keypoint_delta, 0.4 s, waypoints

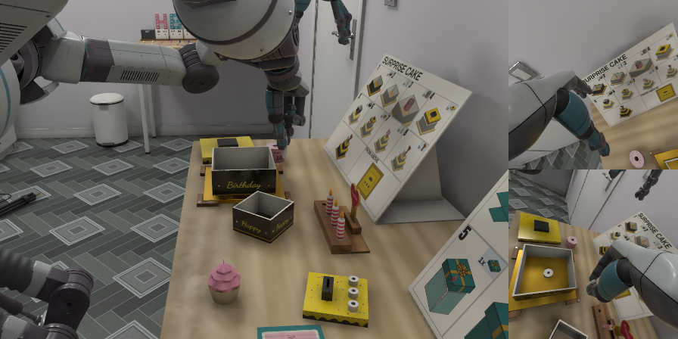R 65 316 879, 0 100 -1, 49 1 87, 0, tips 21 43 152, 24 70 154, 9 56 79. L 151 145 1127, 0 100 0, -99 0 -15, 119, tips 21 13 152, 30 -130 154, 6 -130 154. Base. Camera 1239, 0 40 92, 100 0 0

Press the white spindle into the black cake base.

R451498538500500497503500505t504514496i502486495m500499500 L500500500
